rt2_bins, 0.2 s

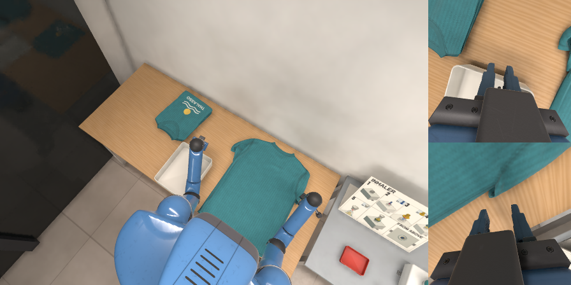R 589 -256 883, 15 0 -99, 95 -27 15, 42. L 523 442 972, 41 22 -88, 18 -97 -16, 20. Base. Camera 41 -5 2388, 34 25 -91, 58 -81 0

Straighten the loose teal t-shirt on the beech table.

0 130 131 121 125 135 153 142 128 128 128 128 128 128 202 128 128 128
